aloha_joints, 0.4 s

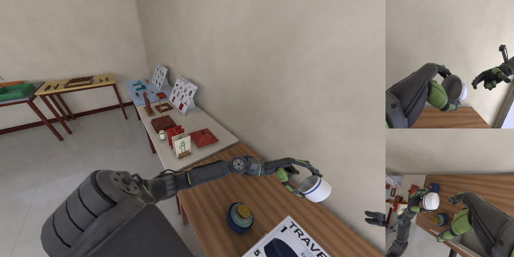R joints 74 70 -70 106 -65 59 -112, 454 -192 337, -28 87 -40, 79 -3 -61, 92, tips 15 -7 125, 24 100 126, 7 100 126, -10 40 66, -22 39 59. L joints 27 20 -37 98 95 -22 -1, 506 -58 291, 0 -97 -25, -86 12 -49, 70, tips 15 -4 124, 24 -88 125, 6 -89 125, -10 -42 56, -22 -42 51. Torso joints 472. Base. Camera 86 59 693, 56 55 -61, 70 -72 0
[0.472, 0.355, -0.639, 1.703, 1.664, -0.388, -0.024, 0.73, 0.015, -0.004, 0.124, 0.024, -0.088, 0.125, 0.006, -0.089, 0.125, -0.010, -0.042, 0.056, -0.022, -0.042, 0.051, 1.285, 1.229, -1.217, 1.844, -1.128, 1.026, -1.963, 0.96, 0.015, -0.007, 0.125, 0.024, 0.100, 0.126, 0.007, 0.100, 0.126, -0.010, 0.040, 0.066, -0.022, 0.039, 0.059, 0.472, 0.000, 0.000, 0.000]

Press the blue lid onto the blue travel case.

[0.300, 0.220, -0.546, 1.787, 1.818, -0.376, -0.214, 0.57, 0.016, -0.026, 0.123, 0.023, -0.077, 0.125, 0.006, -0.077, 0.124, -0.011, -0.042, 0.057, -0.022, -0.042, 0.051, 1.218, 1.247, -1.223, 1.855, -1.030, 0.921, -1.795, 0.96, 0.015, -0.007, 0.125, 0.024, 0.100, 0.126, 0.007, 0.101, 0.126, -0.010, 0.040, 0.066, -0.021, 0.039, 0.059, 0.472, 0.000, 0.000, 0.000]
